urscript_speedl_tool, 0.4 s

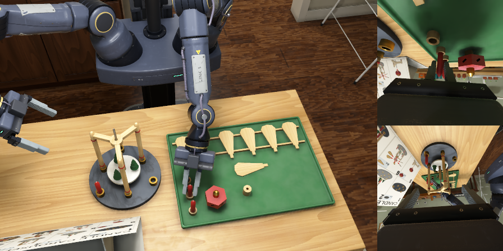R -359 825 594, 71 70 3, -4 1 100, 110. L 11 1026 528, -13 70 -70, 98 0 -19, 19. Base. Camera 1082, 0 80 60, 100 -1 0

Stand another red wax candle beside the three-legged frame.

speedl(in_tool([0.000, 0.000, 0.000, 0.00, 0.00, 0.00]), a=5) # right
rq_move(1) # right
speedl(in_tool([0.000, -0.001, -0.001, 0.00, 0.00, 0.00]), a=5) # left
rq_move(255) # left
set_base([0.000, 0.000, 0.000])
